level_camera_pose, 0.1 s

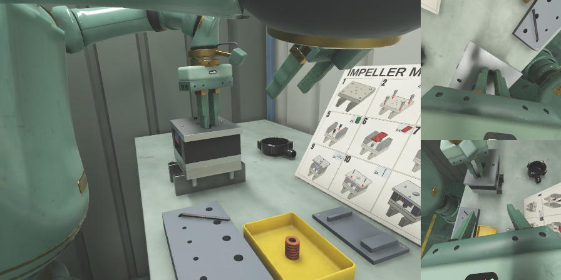R 128 39 418, -42 71 57, 81 0 58, 70. L -11 116 555, 0 100 0, -80 0 -60, 16. Base. Camera 287, -2 27 96, 100 7 0
R532510355458571557581500558070 L497529389500600500420500440016 B500500500

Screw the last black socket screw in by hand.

R532510355459571557581500558070 L497529389500600500454500411016
